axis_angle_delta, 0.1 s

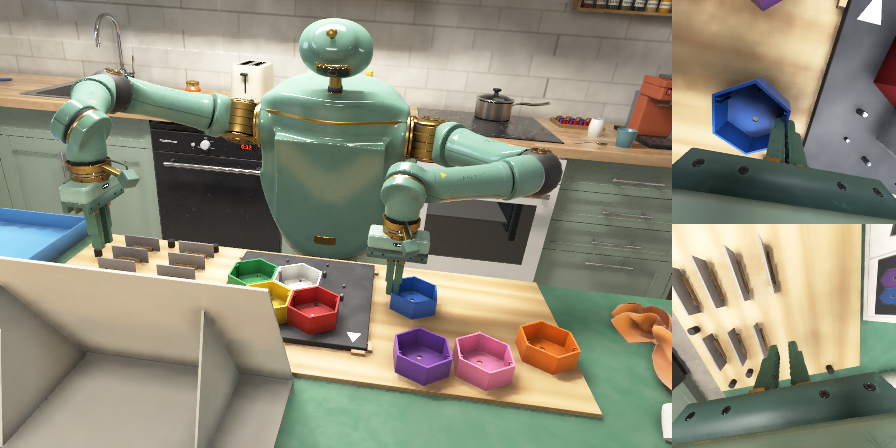R 567 -361 116, 0 1 -100, 100 0 0, 14. L 490 181 40, 0 0 -100, -3 -100 0, 2. Base. Camera 1271 144 531, -90 -9 -42, -13 99 6

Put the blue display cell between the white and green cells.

right position: 0.0 0.0 0.0
left position: 0.0 -0.1 0.9; rotation: 0.00 0.01 -1.00 2.3; gripper: 0.0
base: 0.0 0.0 0.0
